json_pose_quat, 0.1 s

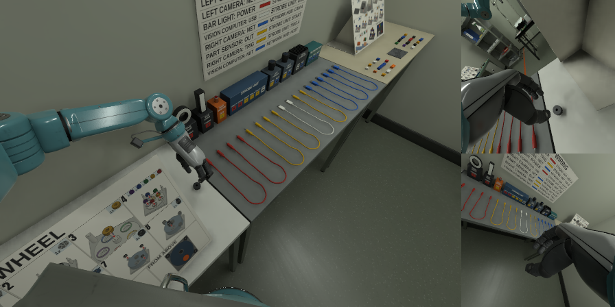R 468 -438 343, 0 0 -100, 92 39 0, 34, tips 15 22 125, 24 72 125, 6 71 125. L 438 181 82, 0 0 -100, 37 93 0, 36, tips 15 -22 124, 23 -73 126, 6 -74 125. Base. Head 10 52. Camera 121 13 621, 60 11 -79, 18 -98 0
{"right": {"position": [0.468, -0.438, 0.343], "rotation": [0.000, -0.554, -0.833, -0.002], "gripper": 0.034, "thumb": [0.015, 0.022, 0.125], "index": [0.024, 0.072, 0.125], "middle": [0.006, 0.071, 0.125]}, "left": {"position": [0.438, 0.181, 0.082], "rotation": [0.002, -0.188, -0.982, -0.001], "gripper": 0.036, "thumb": [0.015, -0.022, 0.124], "index": [0.023, -0.073, 0.126], "middle": [0.006, -0.074, 0.125]}, "base": [0.000, 0.000, 0.000], "head": [0.181, 0.909]}

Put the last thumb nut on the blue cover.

{"right": {"thumb": [0.015, 0.022, 0.124]}, "left": {"position": [0.436, 0.184, 0.058], "rotation": [0.002, -0.145, -0.989, -0.001], "gripper": 0.027, "thumb": [0.016, -0.032, 0.122], "index": [0.023, -0.067, 0.125], "middle": [0.006, -0.069, 0.124]}}
